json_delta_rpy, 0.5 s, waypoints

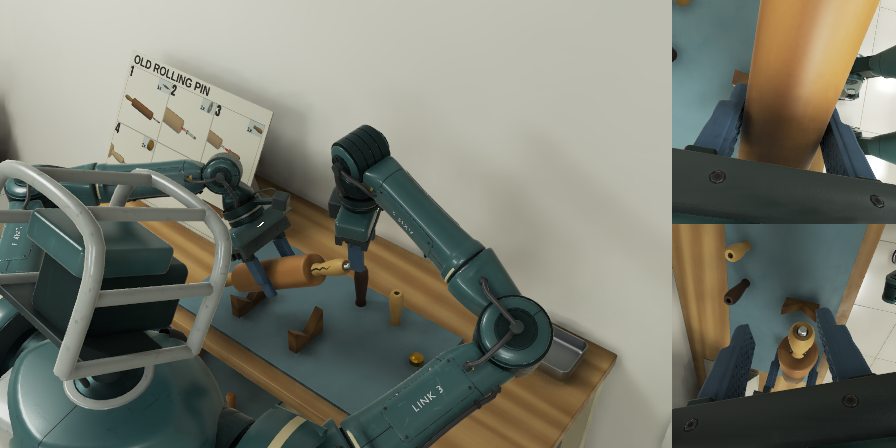R 450 -102 1157, 22 9 -97, -95 -20 -23, 50. L 463 59 1008, -9 -57 -82, -99 15 0, 54. Base. Camera -371 -533 1957, 67 39 -63, 50 -87 -1

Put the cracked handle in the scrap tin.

{"right": {"position": {"x": -19.1, "y": 29.4, "z": 2.4}, "rotation": {"roll": 1.8, "pitch": -1.0, "yaw": -9.7}}, "left": {"position": {"x": 0.1, "y": 0.2, "z": 2.1}, "rotation": {"roll": 0.8, "pitch": -0.2, "yaw": -0.2}, "grip": 0.40}, "base": {"forward": -0.3, "left": -0.1, "turn_left": 0.0}}
